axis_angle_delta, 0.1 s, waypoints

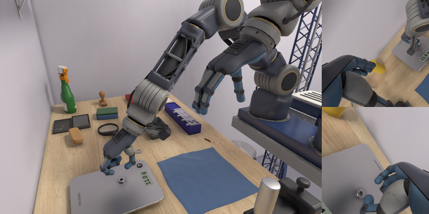R 833 -37 54, 0 0 -100, 99 17 0, 16, tips 14 19 90, 14 60 92, 5 36 62, -8 34 55. L 652 107 286, 0 0 -100, -100 0 0, 81, tips 13 10 103, 18 -89 104, 3 -89 105, -11 -90 102. Camera 892 395 436, -35 -84 -42, -93 38 1

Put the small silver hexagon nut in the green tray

right position: 0.0 0.0 -1.5; rotation: -0.71 0.18 -0.68 0.4; gripper: 1.7; thumb: 0.0 0.0 0.0; index: 0.0 0.0 0.0; middle: 0.0 0.0 0.0; ring: 0.0 0.0 -0.1
left position: 0.0 0.0 0.0; rotation: 0.43 -0.81 -0.40 0.1
